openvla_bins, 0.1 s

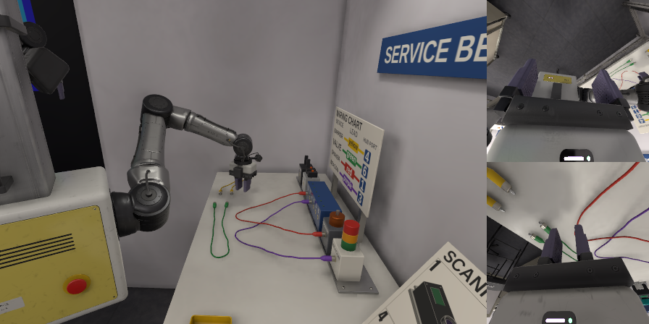R -2 98 1051, 0 94 34, 88 16 -45, 25. L -638 -209 840, 0 94 34, 88 -16 45, 94. Base. Camera 1401, 0 -94 -34

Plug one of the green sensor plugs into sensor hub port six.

109 131 127 128 106 120 69 128 128 128 128 128 128 255 128 128 128
